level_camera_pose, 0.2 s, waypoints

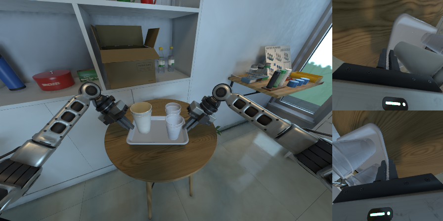R 92 352 367, -55 84 0, 84 55 0, 8. L -163 350 367, 54 84 0, 84 -54 1, 8. Base. Head 0 35. Camera 471, 0 57 82, 100 0 0
R523588342445584500584555500008 L459587342554584500584446501008 B500500500 E500500

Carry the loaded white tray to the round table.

R523588342445584500584555500006 L459587342554584500584446501007 B508500500
